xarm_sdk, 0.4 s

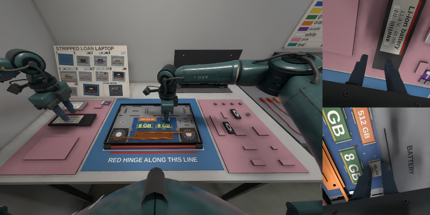R 467 -41 31, 0 0 -100, 100 -3 0, 19. L 444 365 90, 0 0 -100, 100 -4 0, 33. Base. Head -2 41. Camera 113 -3 402, 75 -3 -66, -4 -100 0
right.set_servo_cartesian([466.6, -40.6, 31.0, -179.8, 0.0, 88.1])
right.set_gripper_position(145)
left.set_servo_cartesian([443.6, 364.6, 90.3, -180.0, 0.2, 87.9])
left.set_gripper_position(251)
base.move(0.0, 0.0, 0.0)
head.move(-2.3, 41.2)

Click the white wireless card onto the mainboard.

right.set_servo_cartesian([466.3, -40.6, 19.1, -179.9, 0.0, 88.1])
right.set_gripper_position(0)
base.move(-0.1, 0.0, 0.0)
